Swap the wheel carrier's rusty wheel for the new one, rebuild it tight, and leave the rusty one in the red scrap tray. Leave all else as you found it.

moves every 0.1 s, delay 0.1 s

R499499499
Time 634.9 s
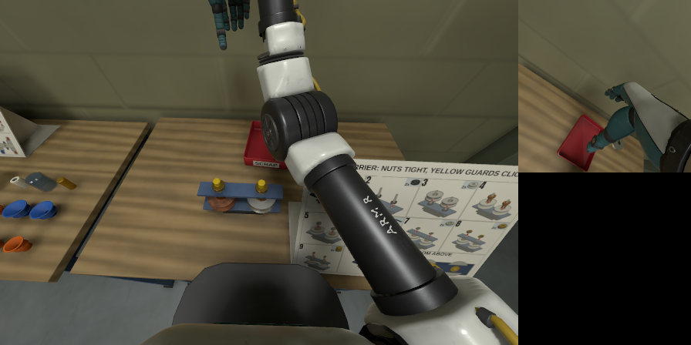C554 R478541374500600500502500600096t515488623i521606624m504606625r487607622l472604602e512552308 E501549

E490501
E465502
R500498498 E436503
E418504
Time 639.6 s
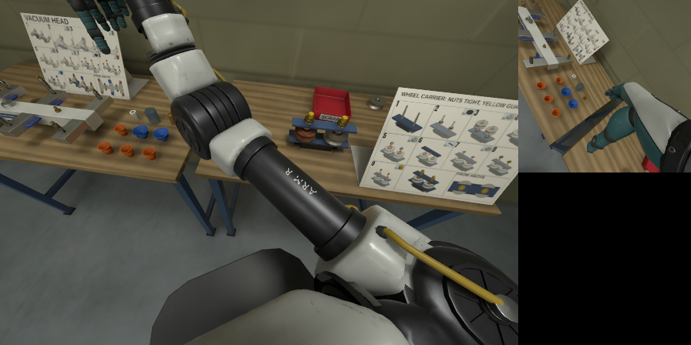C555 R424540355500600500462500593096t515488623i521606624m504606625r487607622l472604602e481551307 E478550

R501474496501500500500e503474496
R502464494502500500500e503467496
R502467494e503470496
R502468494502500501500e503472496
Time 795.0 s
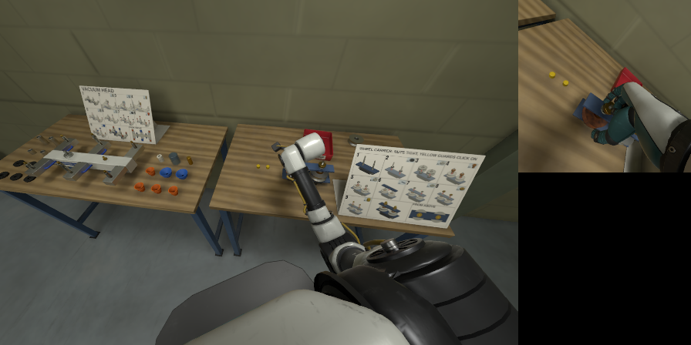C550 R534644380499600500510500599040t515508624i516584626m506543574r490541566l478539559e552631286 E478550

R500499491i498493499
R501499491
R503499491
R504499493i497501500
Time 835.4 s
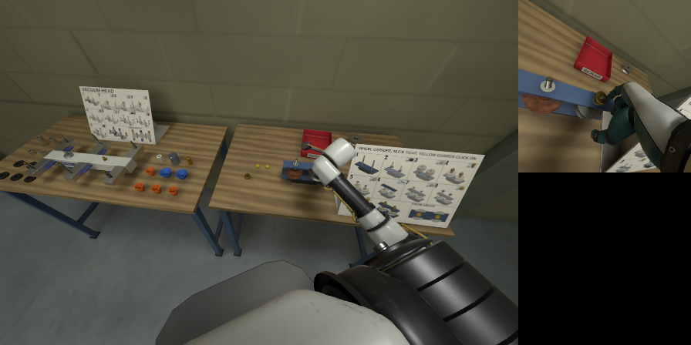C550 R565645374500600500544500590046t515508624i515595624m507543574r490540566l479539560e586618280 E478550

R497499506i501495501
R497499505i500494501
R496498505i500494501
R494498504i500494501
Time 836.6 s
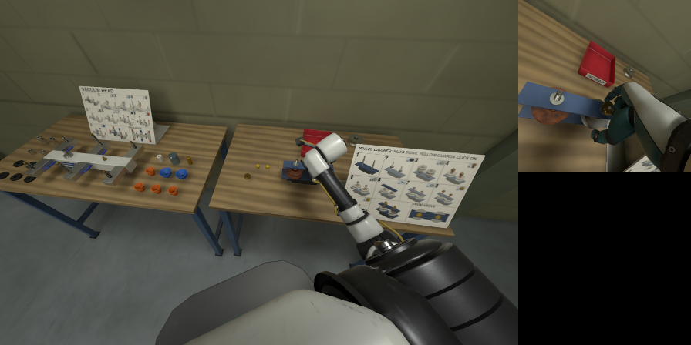C550 R560645379500600500544500590042t515508624i516588625m507543574r490540566l479539560e574623284 E478550

R494499493
R495499492i499490500
R497499491
R498499490
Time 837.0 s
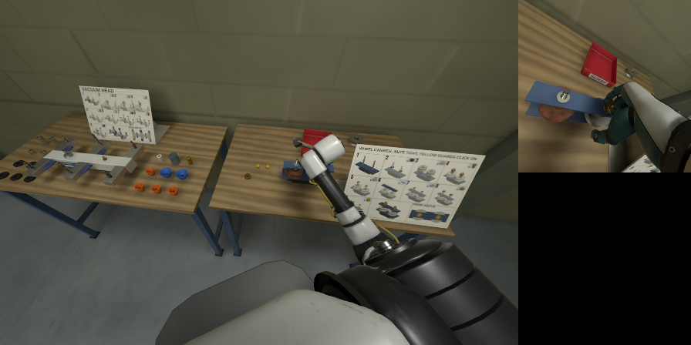C550 R557645377500600501544500590040t515509624i516585626m507543574r490540566l479539560e573625283 E478550

R500499490i498495499
R501499490i498498499
R502499491i498501499
R503499492i498504500
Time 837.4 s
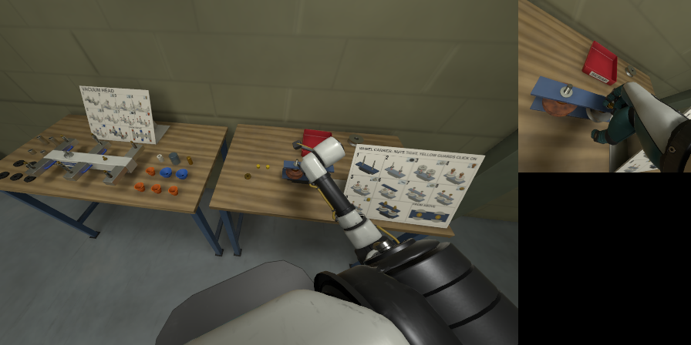C550 R557645374499600500544500590037t515509624i516577625m507543574r490540566l479539560e574625281 E478550

R505500493i498505500
R506499494i497506500
R507499495i497507500
R507500496i497509500
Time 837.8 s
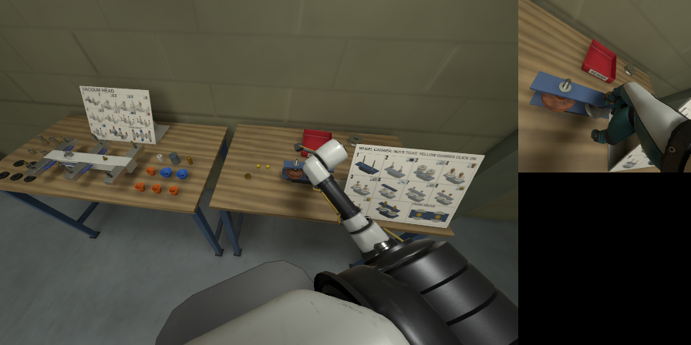C550 R558645372499600500543500590037t515509624i516578625m507543574r490540566l479539560e578624279 E478550

R507500497i498511500
R508500499i498512500
R508500500i499513499
R507500503i499514499
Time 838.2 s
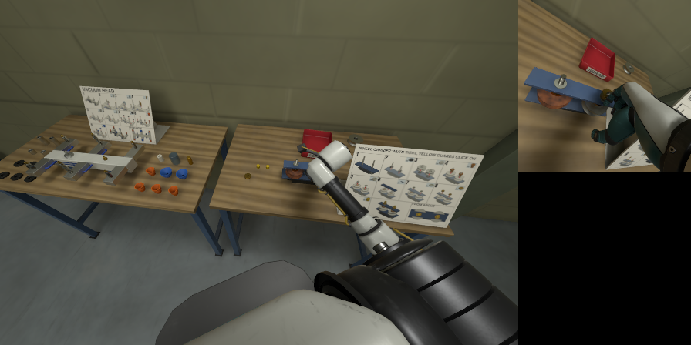C550 R560645371500600501544500590037t515509624i514579625m507543574r490540566l479539560e583621279 E478550

R506499505i500514499
R505499507i500514499
R504499507i501513499
R502499507
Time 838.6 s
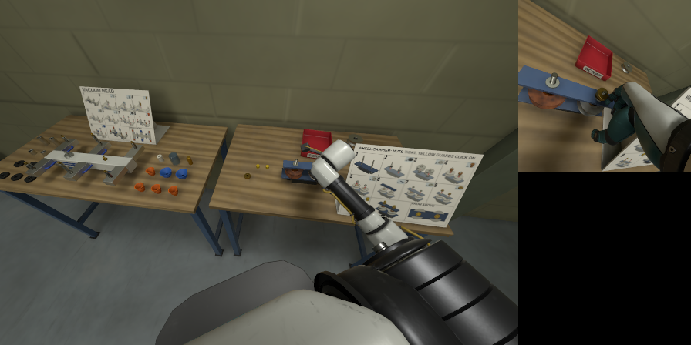C550 R563645372500600500544500590041t515509624i513586625m507543574r490540566l479539560e586618279 E478550

R501498507i503505499
R499498507i503501500
R499498506i502497501
R499499505i501495501
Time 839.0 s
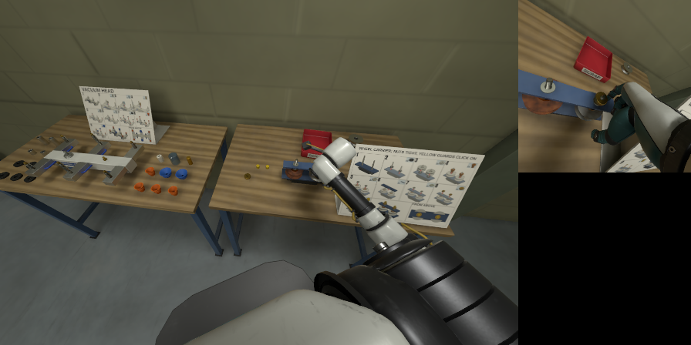C550 R564645374500600500544500590046t515508624i515595624m507543574r490540566l479539560e586618280 E478550

R498499505i501494501
R496499505i500494500
R494499505i500494500
R493499505i501495500
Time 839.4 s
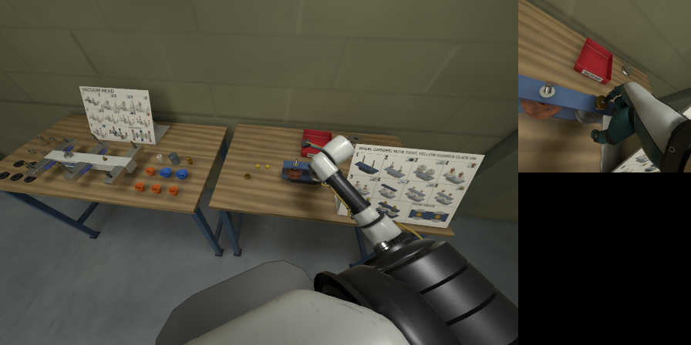C550 R564645376500600500544500590043t515509624i515590625m507543574r490540566l479539560e583619282 E478550

R492499504i501495501
Ri502494501
Ri502493501
Ri502492501
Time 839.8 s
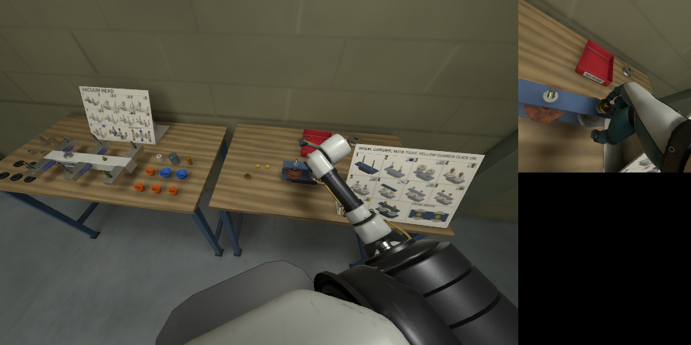C550 R562645378500600500544500590043t515509624i514589625m507543574r490540566l479539560e579621283 E478550

hold
Ri501491500
R496499499i501491500
R494499500i501490500
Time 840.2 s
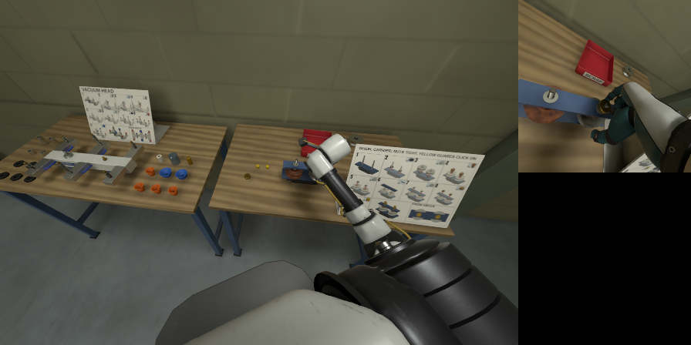C550 R562645378500600500544500590042t515509624i515588626m507543574r490540566l479539560e578621283 E478550

R492499500
R491499498i502490500
R491499497i501489500
R492499496
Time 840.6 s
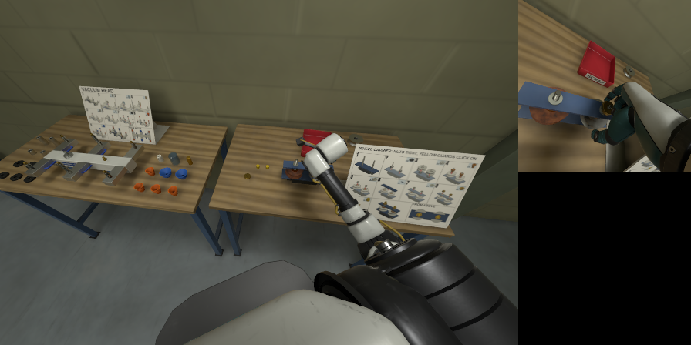C550 R560645379500600500544500590042t515509624i516588625m507543574r490540566l479539560e575623284 E478550

R493499494i500489500
R495499493
R496499492
R497499491i499493499
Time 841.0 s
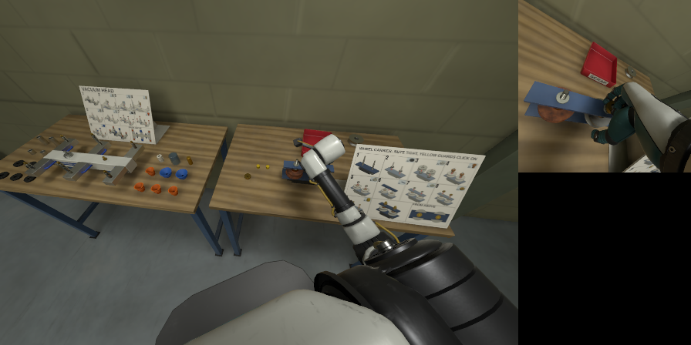C550 R558645378500600501544500590039t515509624i517583626m507543574r490540566l479539560e573625283 E478550

R498499491i498495499
R499498491i498498499
R500498491i498500500
R502499491i497502500
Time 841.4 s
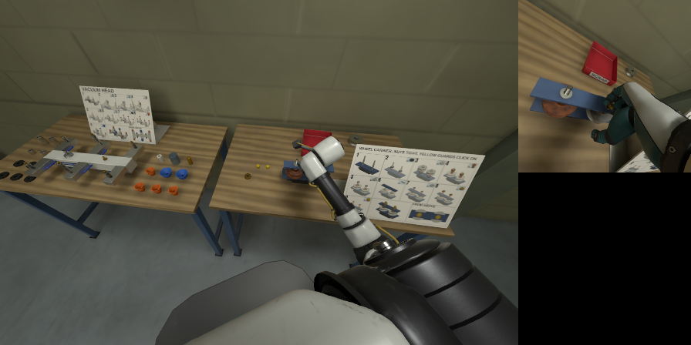C550 R557645375499600500544500590037t515509624i517578625m507543574r490540566l479539560e573625282 E478550

R503499492i497503500
R504499492i497505500
R505499493i497506500
R506499495i498508500
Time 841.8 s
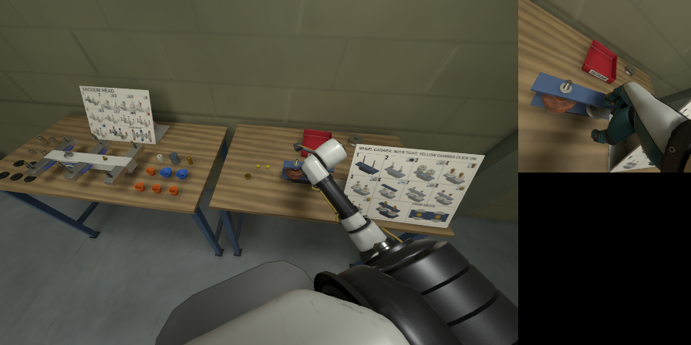C550 R558645372500600500544500590037t515509624i515578625m507543574r490540566l479539560e576625280 E478550

R506499496i499509500
R507499497i499510500
R507499499i499512500
R507499501i499512500
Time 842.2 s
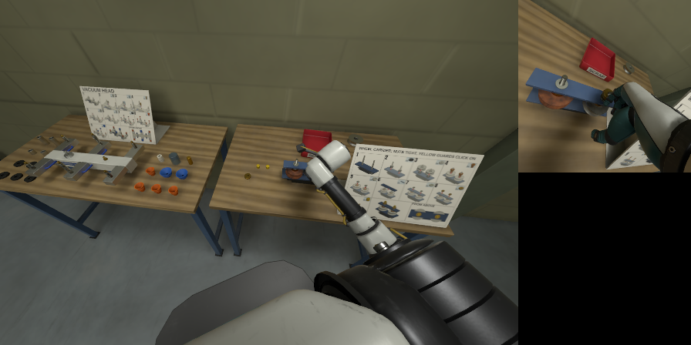C550 R560645371500600500544500590037t515509624i514579625m507543574r490540566l479539560e581622279 E478550

R506499503i500514499
R506499504i500514499
R505500505i501514499
R504499506i501513499
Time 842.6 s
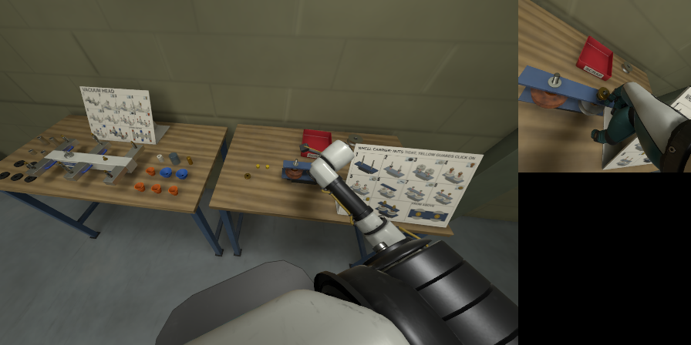C550 R563645371500600500544500590040t515509624i513585625m507543574r490540566l479539560e585619279 E478550

R502499507
R501498507i503503500
R500498506i503499500
R499498505i503495501
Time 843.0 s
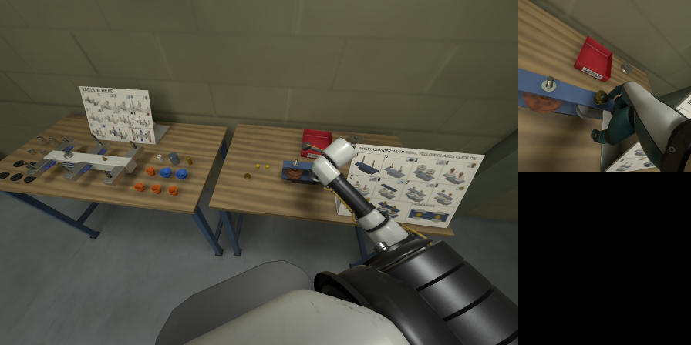C550 R564645373500600500544500590046t515509624i514596624m507543574r490540566l479539560e586618279 E478550

R499499505i502494501
R499499506i501492501
R497499506i501492500
R495498506i500492500
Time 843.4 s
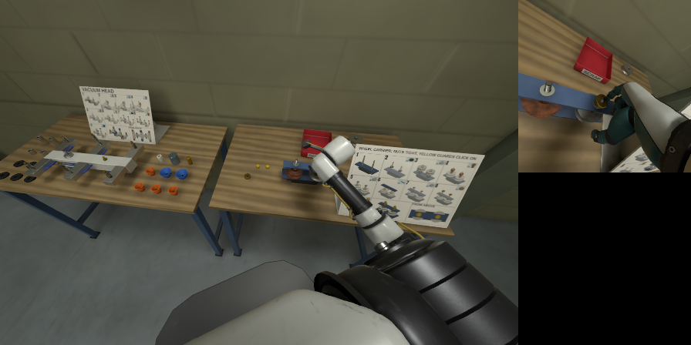C550 R565645375500600500544500590044t515509624i516592625m507543574r490540566l479539560e584618281 E478550

R494498505i500493500
R493498503i500493500
R494498501i500493501
Ri500492501
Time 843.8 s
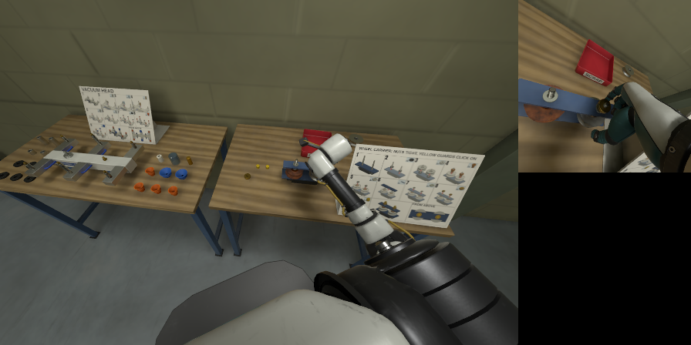C550 R563645378500600500544500590042t515509624i515588625m507543574r490540566l479539560e580621283 E478550

hold
R499499498i500491500
hold
Ri501490500
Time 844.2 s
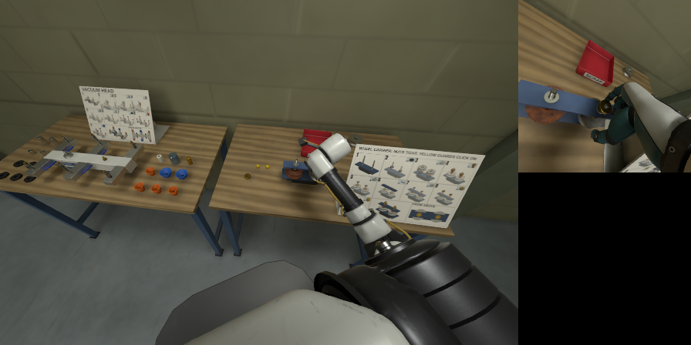C550 R562645378500600500544500590042t515509624i515588625m507543574r490540566l479539560e579621283 E478550

R499499498
R501498502i501490500
R504498506
R505498507
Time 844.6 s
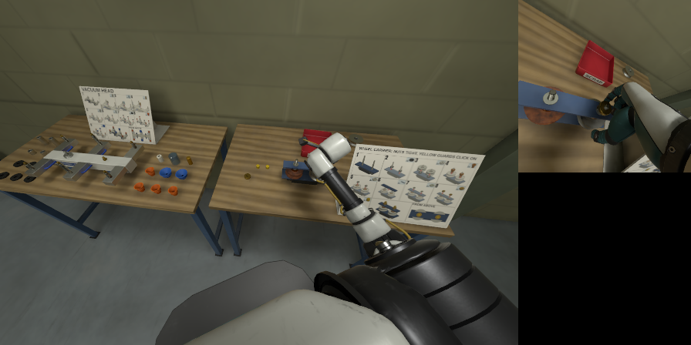C550 R563645379500600500544500590040t515509624i516583626m507543574r490540566l479539560e578621284 E478550

R505499507
R503499507i499500500
R502499505i499506500
R500499502i499507500
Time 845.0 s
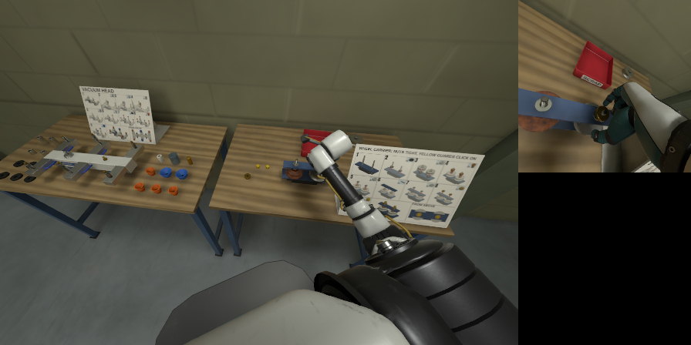C550 R565645382500600500544500590037t515509624i516578625m507543574r490540566l479539560e578620286 E478550

hold
hold
Ri500501500
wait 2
Rt499505500i500495500
hold
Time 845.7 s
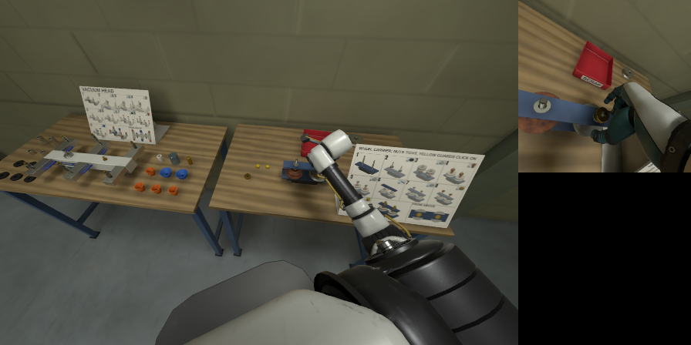C550 R565645383500600500544500590040t515509624i515585625m507543574r490540566l479539560e578620287 E478550

Ri500495500
Rt500504500i500495500
R499498500i500495500
Rt500503500i500495500
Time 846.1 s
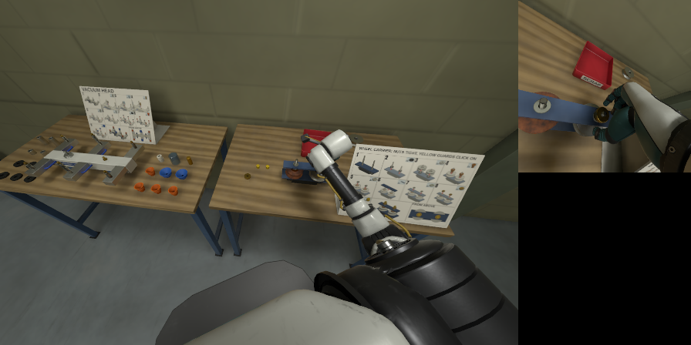C550 R565645383500600500544500590031t514514624i515578625m507543574r490540566l479539560e578620287 E478550

Rt500504500i500495500
Rt500504500i500495500
Rt500504500i500495500
Rt500504500i500494500
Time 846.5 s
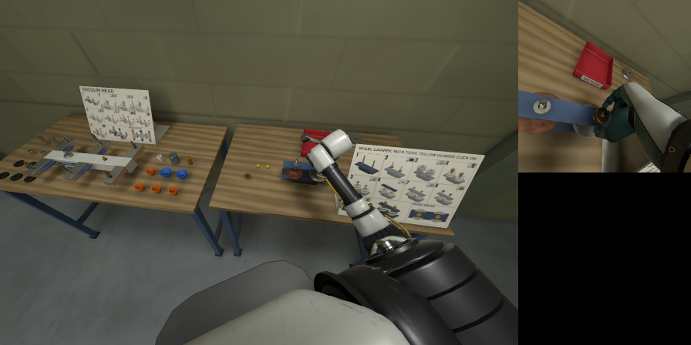C550 R565645383500600500544500590024t515519624i515572626m507543574r490540566l479539560e578620287 E478550

Rt500504500i500494500
Rt500504500i500494500
Rt500505500i500499500
Rt500505500
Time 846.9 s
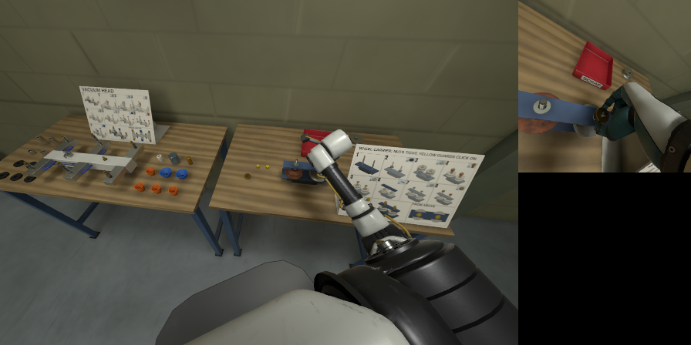C550 R565645383500600500544500590017t515523624i515567626m507543574r490540566l479539560e578620287 E478550

Rt500505500
Rt501503499i501493498m500500499
Rt501506498i502488497m500500497r500500498l500500498
Rt501507498i502488497r500500497
Rm500500497r500500497l501500497
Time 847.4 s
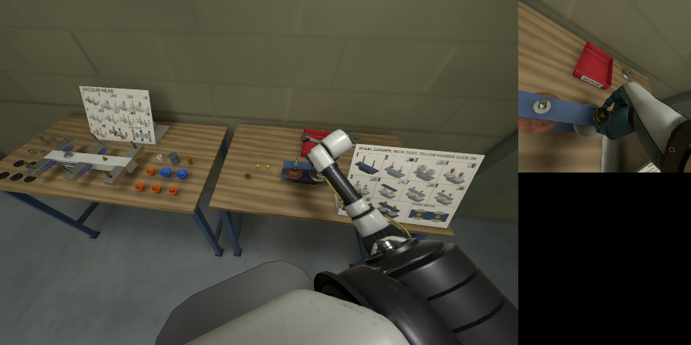C550 R565645383500600500544500590014t515526624i515567626m507543574r490540566l479539560e578620287 E478550

Ri501490498m500500497r500500497
Rm500500497r500500497l501501497
Rm500500497r500500497
hold
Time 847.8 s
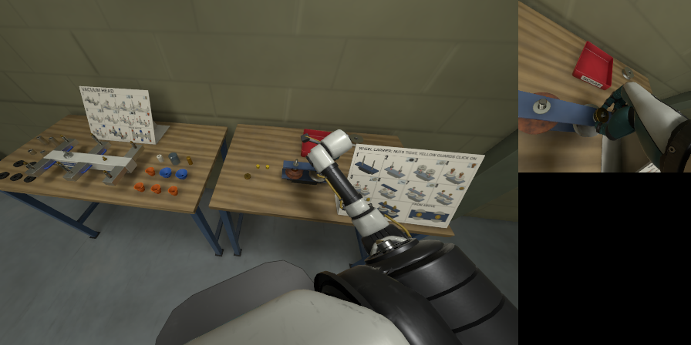C550 R565645383500600500544500590014t515526624i515566626m507543569r490540562l480539556e578620287 E478550

Rt501508498m500500497r500501497l500500498
R499497498
R499496498m500500497r500501497l500500498
R499495499
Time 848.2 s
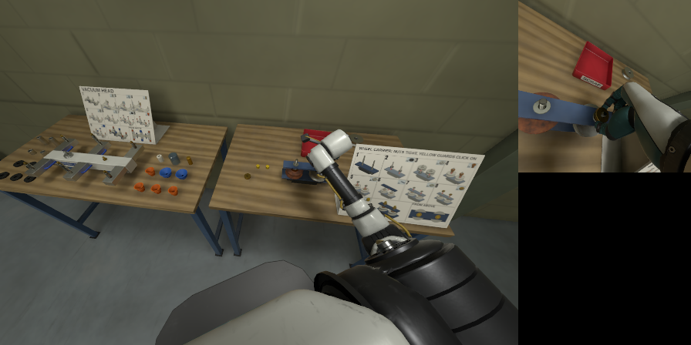C550 R565645383500600500544500590014t515526624i515566626m507543566r490541558l479540553e578620287 E478550

R499494499
R499494499t500507499m500501498r499501499l500501499
R499495499
R499495499
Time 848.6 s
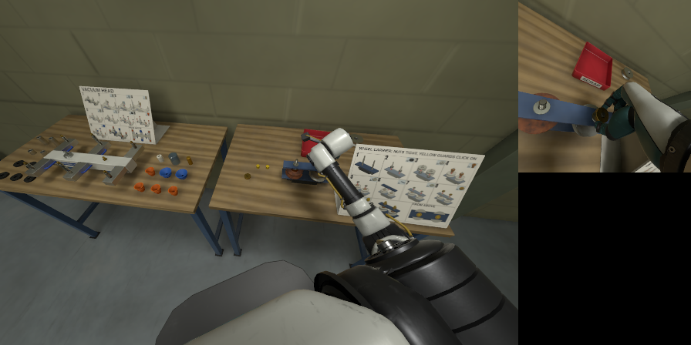C550 R565644383500600500544500590014t515526624i515566626m507544564r490541557l479540552e578620287 E478550

R498495499m500501500r500502499l500501499
R498495499
R499495499
hold
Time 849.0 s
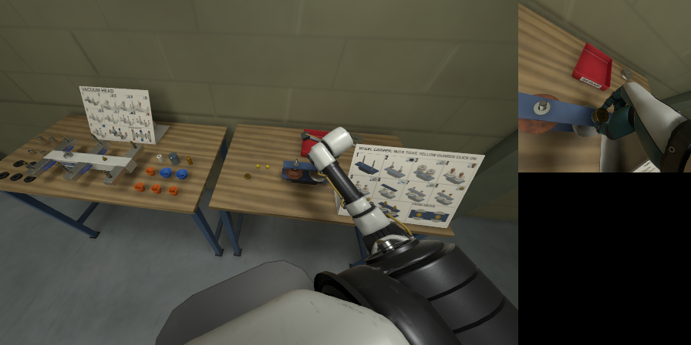C550 R565643383500600500544500590015t515526624i515566626m507545563r490543556l478542550e578619287 E478550

hold
hold
R499497499
R499496499
R499495500
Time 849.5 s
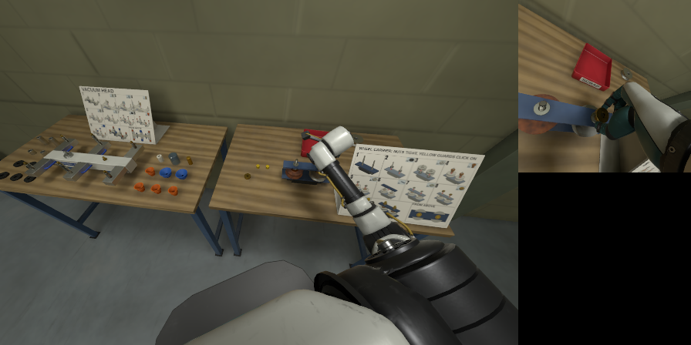C550 R565642383500600500544500590015t515526624i515566626m507545563r490543556l478542550e579619288 E478550

R500495500
R500495500
R499495499
R499494499
